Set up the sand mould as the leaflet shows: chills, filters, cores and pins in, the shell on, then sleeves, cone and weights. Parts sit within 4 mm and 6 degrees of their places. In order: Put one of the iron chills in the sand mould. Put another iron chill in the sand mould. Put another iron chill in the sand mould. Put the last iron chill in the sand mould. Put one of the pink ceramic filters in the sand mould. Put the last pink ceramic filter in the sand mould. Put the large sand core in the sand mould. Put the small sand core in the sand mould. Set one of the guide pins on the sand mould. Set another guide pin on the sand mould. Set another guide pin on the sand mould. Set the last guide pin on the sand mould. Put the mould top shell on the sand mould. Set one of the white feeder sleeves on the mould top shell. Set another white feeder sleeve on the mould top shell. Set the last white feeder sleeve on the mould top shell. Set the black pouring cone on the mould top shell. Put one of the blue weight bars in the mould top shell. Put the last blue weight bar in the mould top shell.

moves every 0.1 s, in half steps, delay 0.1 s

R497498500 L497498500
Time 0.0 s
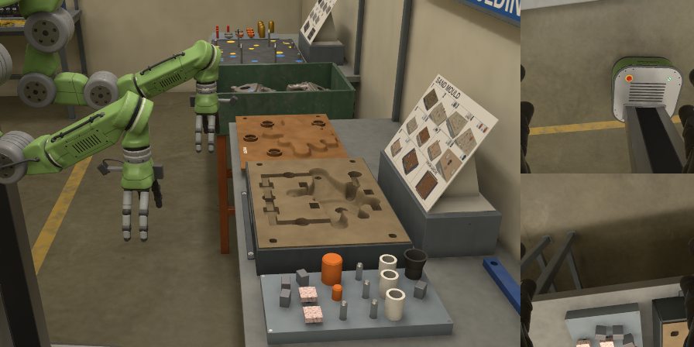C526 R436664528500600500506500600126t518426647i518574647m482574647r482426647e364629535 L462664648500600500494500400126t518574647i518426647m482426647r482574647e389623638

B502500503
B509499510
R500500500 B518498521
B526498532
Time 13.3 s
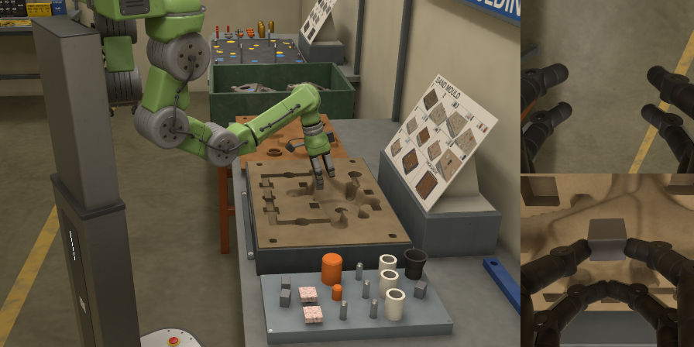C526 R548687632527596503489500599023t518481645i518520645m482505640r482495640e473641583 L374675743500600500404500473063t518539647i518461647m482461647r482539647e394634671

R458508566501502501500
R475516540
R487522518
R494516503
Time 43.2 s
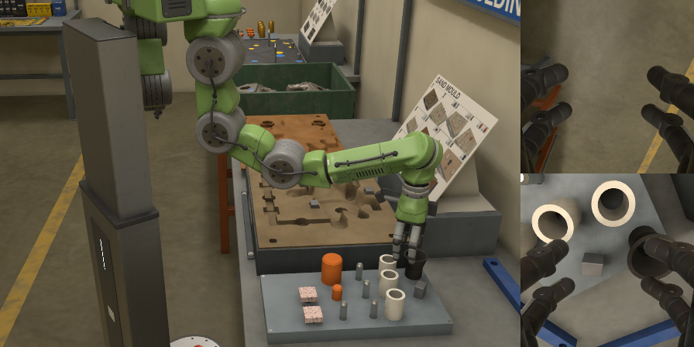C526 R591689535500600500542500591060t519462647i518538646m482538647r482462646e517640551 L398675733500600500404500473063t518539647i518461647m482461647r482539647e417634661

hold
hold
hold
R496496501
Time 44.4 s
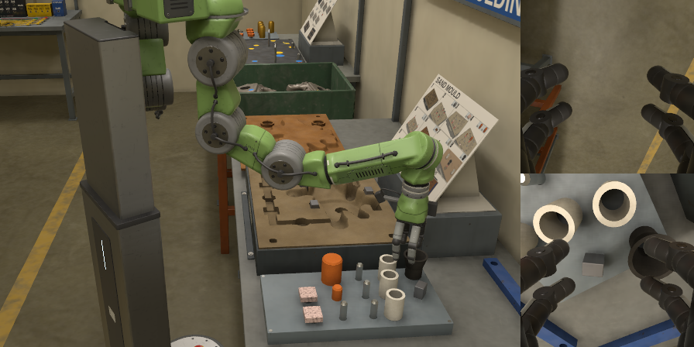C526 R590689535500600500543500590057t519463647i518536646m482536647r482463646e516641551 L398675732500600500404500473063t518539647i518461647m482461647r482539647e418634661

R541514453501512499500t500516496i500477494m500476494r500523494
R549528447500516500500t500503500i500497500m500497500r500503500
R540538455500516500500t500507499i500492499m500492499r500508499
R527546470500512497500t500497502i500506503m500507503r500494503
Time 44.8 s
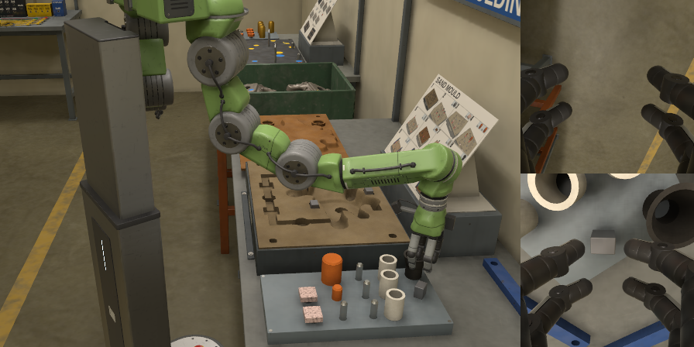C526 R599693526499600500551500586033t519474645i518523645m482523645r482477645e524638546 L398675732500600500404500473063t518539647i518461647m482461647r482539647e418634661

R510544485t500499501m500504501
R499534496
R496518501
Ri500501500
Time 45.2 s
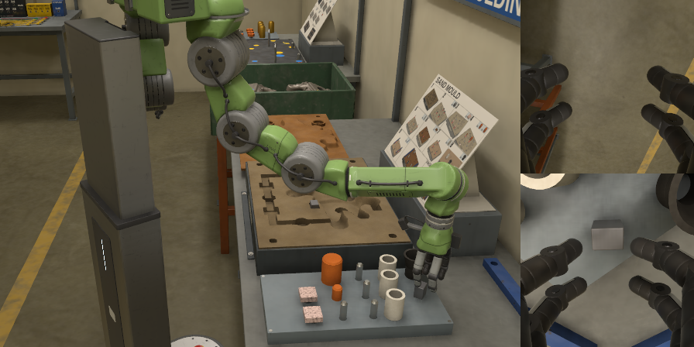C526 R601701523500600501554499584038t519473647i518527647m482527646r482473647e528639544 L398675732500600500404500473063t518539647i518461647m482461647r482539647e418634661

hold
hold
R500510497
R500522497499500501500
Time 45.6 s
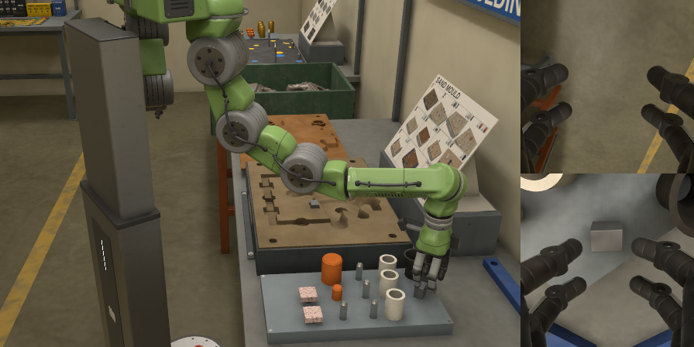C526 R602702523501600500554499584039t519473647i518527647m482527646r482473647e527640544 L398675732500600500404500473063t518539647i518461647m482461647r482539646e418634661

R500524497
R500520500
R497512500
R497504500
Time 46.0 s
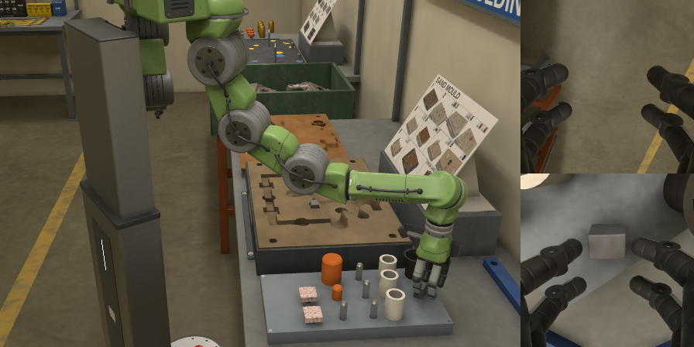C526 R602707523499600500554500584039t519473647i518527647m482527646r482473647e528640544 L398675732500600500404500473063t518539647i518461647m482461647r482539647e418634661

hold
hold
Rt500506500i500494500m500495500r500506500
Rt500511500i500489500m500489500r500511500
Rt500505499i500492498m500493499r500508498
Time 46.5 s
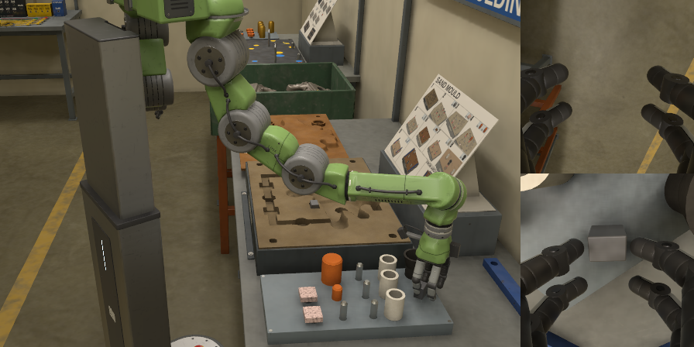C526 R602707523500600500554500584029t519478647i518523647m482523647r482478647e528640544 L398675732500600500404500473063t518539647i518461647m482461647r482539647e418634661

Rt500515494i500476491m500477491r500523491
Rt500528485i500460477m500463479r500537478
Rt500536479i500453468m500459471r500541471
Rt500534480m500470479r500530479
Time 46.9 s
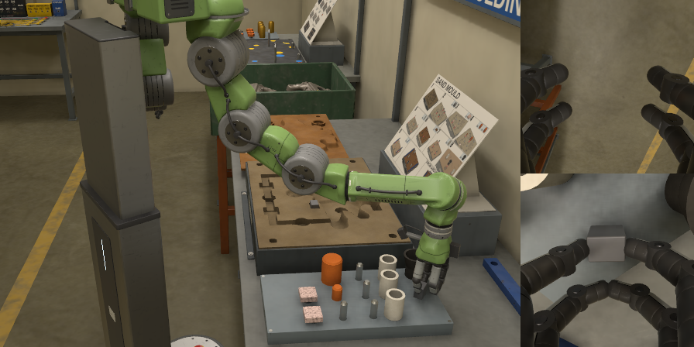C526 R602707523500600500554500584024t519480646i518520646m482505640r482495640e528640544 L398675732500600500404500473063t518539647i518461647m482461647r482539647e418634661

Rt500536480i500451467m500469479r500531479
Rt500535480
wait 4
R497496500
hold
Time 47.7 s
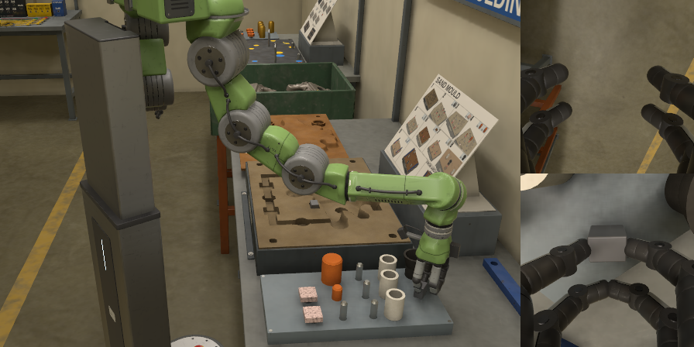C526 R602707523500600500554500584023t519481645i518520646m482505641r482496641e528640544 L398675732500600500404500473063t518539647i518461647m482461647r482539646e418634661

hold
hold
R500468500
R499438501
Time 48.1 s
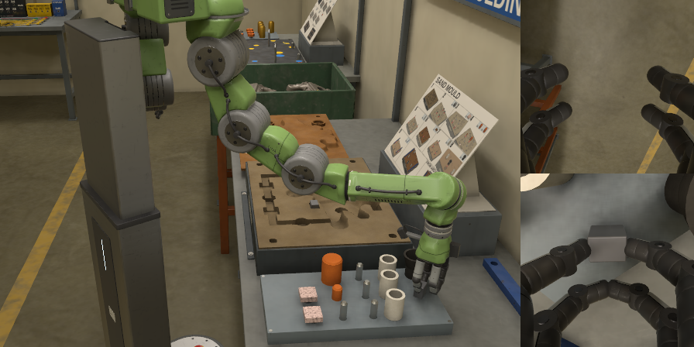C526 R602707523500600500554500584023t519481645i518520646m482505641r482496641e528640544 L398675732500600500404500473063t518539647i518461647m482461647r482539647e418634661

R497416511
R492412527501496501500
R489432559501490501500
R487462589501482501500
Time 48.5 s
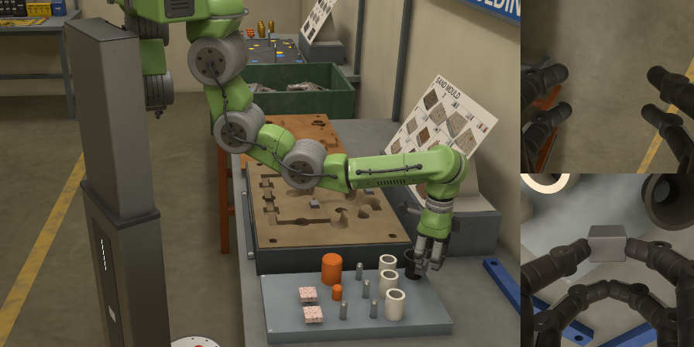C526 R601690526500600500553500585023t519481645i518520646m482505641r482496641e527638545 L398675732500600500404500473063t518539647i518461647m482461647r482539646e418634661

R485484607501478501500
R486490608500476500500
R483496608500474500500
R482496607501474501500
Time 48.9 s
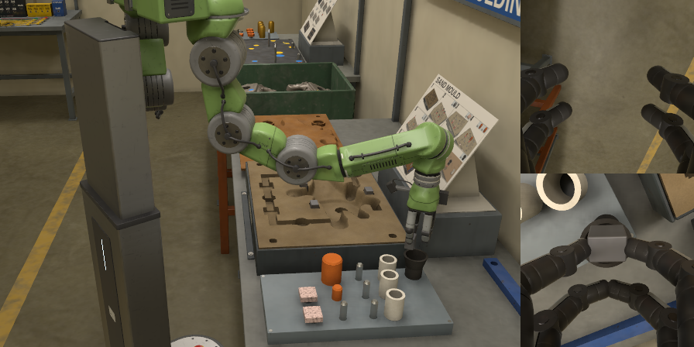C526 R598687551500600499536500593023t519481645i518520646m482505641r482496641e522639556 L398675732500600500404500473063t518539647i518461647m482461647r482539646e418634661

R483494606501474501500
R483496606501476501500
R485496607503476500500
R485496607503474500500
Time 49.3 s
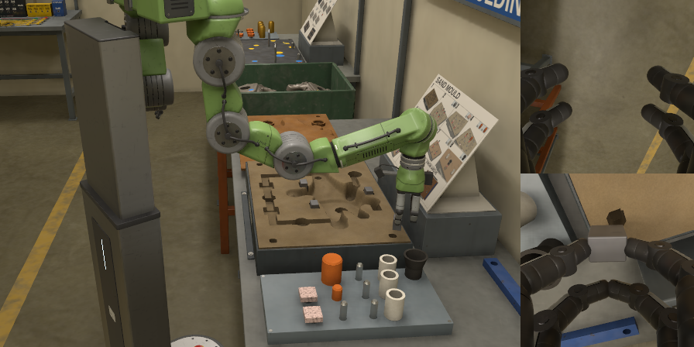C526 R596687571500600499521501598023t519481645i518520646m482505641r482496641e521640562 L398675732500600500404500473063t518539647i518461647m482461647r482539646e418634661

R485496607503474500500
R483496606501476501500
R484496603500476500500e504490543
R485500599501478499500e506490541
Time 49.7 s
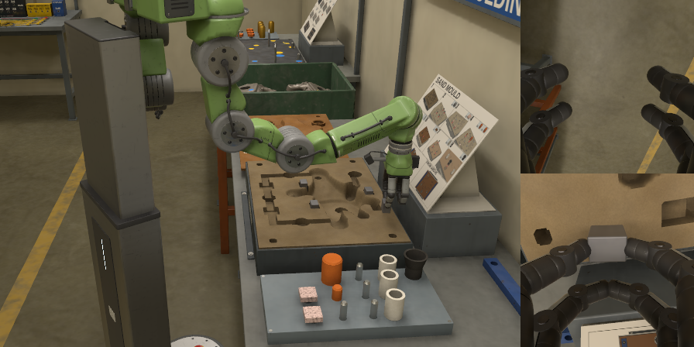C526 R593686594500600500503500600023t519481645i518520646m482505641r482496641e521639570 L398675732500600500404500473063t518539647i518461647m482461647r482539647e418634661

R487510586503484500500e504494534
R489516568503490500500
R494524538
R498528513501498499500
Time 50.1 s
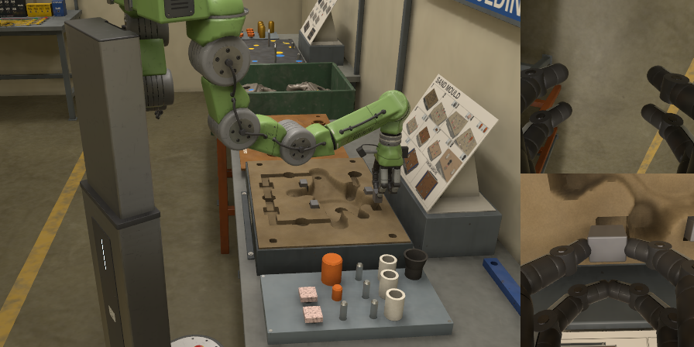C526 R590690611500600500492500600023t519481645i518520646m482505641r482496641e521638579 L398675733500600500404500473063t518539647i518461647m482461647r482539647e418634661

R499520499
hold
hold
hold
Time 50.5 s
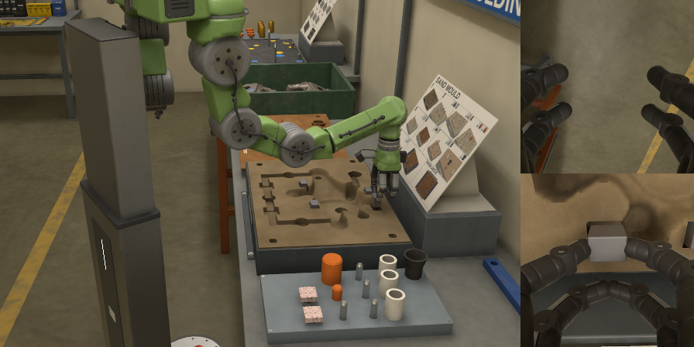C526 R590693611500600500492500600023t519481645i518520646m482505641r482496641e521640578 L398675732500600500404500473063t518539647i518461647m482461647r482539646e418634661

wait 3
R500498497
hold
hold
Rt499534481i501451466m500469477r500531477
hold
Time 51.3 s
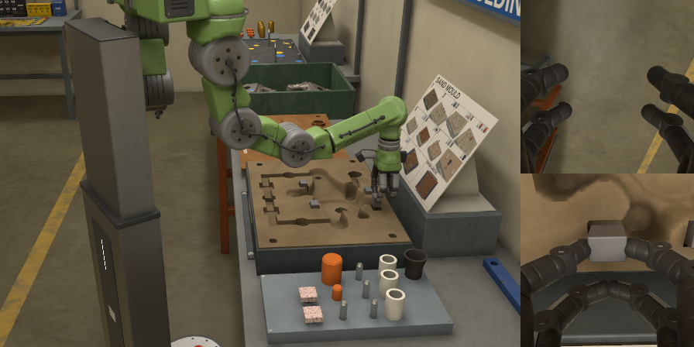C526 R591693611500600500492500600023t519481645i518520646m482505641r482496641e521640578 L398675733500600500404500473063t518539647i518461647m482461647r482539646e418634661

R499500499
R497504497503498500500
R499508496
R499510496
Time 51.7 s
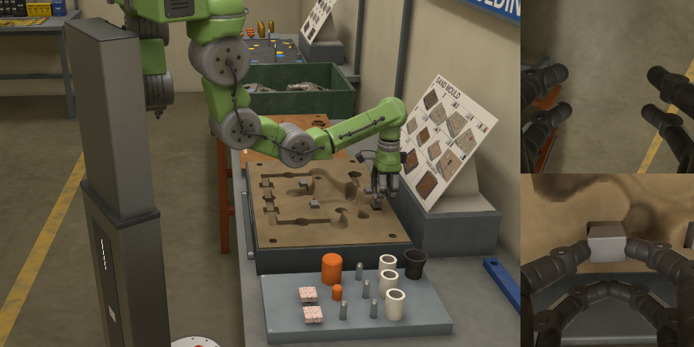C526 R590693611500600501491499600023t518481645i518520646m482505641r482496640e521640578 L398675733500600500404500473063t518539647i518461647m482461647r482539647e418634661

R499508499
R499510499
R499510499
R499510499
